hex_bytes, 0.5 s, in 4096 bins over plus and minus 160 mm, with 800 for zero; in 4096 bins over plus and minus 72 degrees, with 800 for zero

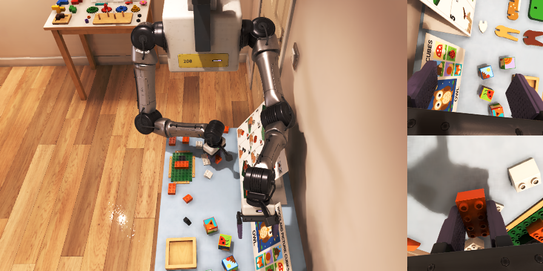R 22 1229 889, 0 100 0, -68 0 -74, 30. L 142 978 417, 0 82 -57, -100 0 0, 94. Base. Camera 1285, -2 77 64, 100 2 0

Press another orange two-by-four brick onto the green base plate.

5F2E047547FE802BF7FF7800800800800800800000800800800
